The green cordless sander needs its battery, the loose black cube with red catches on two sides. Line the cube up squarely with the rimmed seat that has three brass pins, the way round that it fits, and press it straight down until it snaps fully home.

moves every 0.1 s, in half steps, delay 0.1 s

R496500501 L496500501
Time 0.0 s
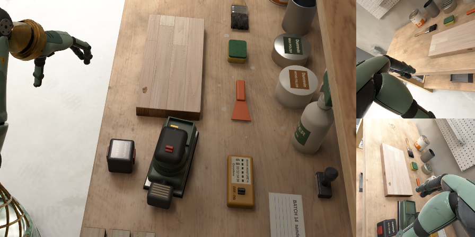C554 R455669398500600500575500566080t513490603i518589604m503589605e429665346 L426672461500600500425500434081t513510603i518411604m503411605e359624475

R498504501500506500500
R502510499500516500500
R506518498500526500500
R510522497500532500500 L496500499
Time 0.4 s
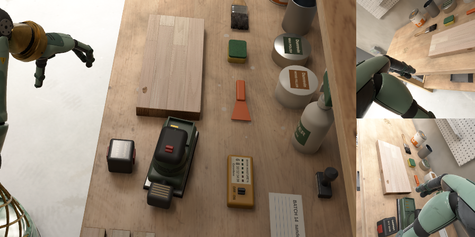C554 R456671398500600500580500559080t513490603i518589604m503589605e429665345 L426672461500600500425500434081t513510603i518411604m503411605e359624475

R510524497500536500500
R510526497499536498500
R510526497499536498500
R510524497500536500500
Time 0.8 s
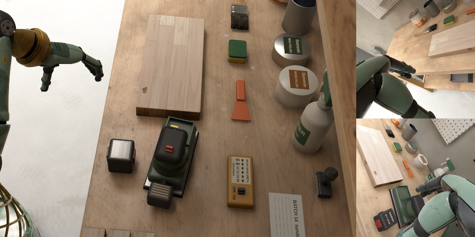C554 R459677397500600500594500535080t513490603i518589604m503589605e429666345 L426672461500600500425500434081t513510603i518411604m503411605e359624475

R510524497500536500500
R510524497500536500500
R510524497500534500500
R510524497499534498500
